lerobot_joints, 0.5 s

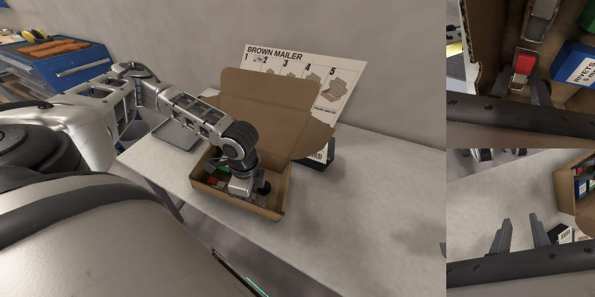R joints 70 80 -62 125 -66 78 -139, 330 -225 1011, -2 49 -87, -5 87 49, 30. L joints 79 47 -99 134 70 -69 12, 300 94 874, 5 -24 -97, 97 23 -1, 31. Torso joints 410. Base. Head 36 48. Camera 104 46 1282, 54 39 -74, 59 -81 0
{"right_j1.pos": 69.8, "right_j2.pos": 80.3, "right_j3.pos": -62.2, "right_j4.pos": 125.3, "right_j5.pos": -66.0, "right_j6.pos": 78.5, "right_j7.pos": -139.5, "right_grip.pos": 27, "left_j1.pos": 78.7, "left_j2.pos": 47.2, "left_j3.pos": -99.3, "left_j4.pos": 133.6, "left_j5.pos": 69.6, "left_j6.pos": -69.1, "left_j7.pos": 12.0, "left_grip.pos": 28, "t1.pos": 410.4, "forward.pos": 0.0, "left.pos": 0.0, "turn_left.pos": 0.0, "pan.pos": 36.0, "tilt.pos": 47.9}

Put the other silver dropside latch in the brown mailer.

{"right_j1.pos": 69.8, "right_j2.pos": 80.4, "right_j3.pos": -62.2, "right_j4.pos": 125.4, "right_j5.pos": -66.0, "right_j6.pos": 78.5, "right_j7.pos": -139.5, "right_grip.pos": 27, "left_j1.pos": 78.0, "left_j2.pos": 47.0, "left_j3.pos": -99.8, "left_j4.pos": 133.3, "left_j5.pos": 68.5, "left_j6.pos": -68.7, "left_j7.pos": 12.0, "left_grip.pos": 0, "t1.pos": 410.5, "forward.pos": 0.0, "left.pos": 0.0, "turn_left.pos": 0.0, "pan.pos": 36.1, "tilt.pos": 47.9}
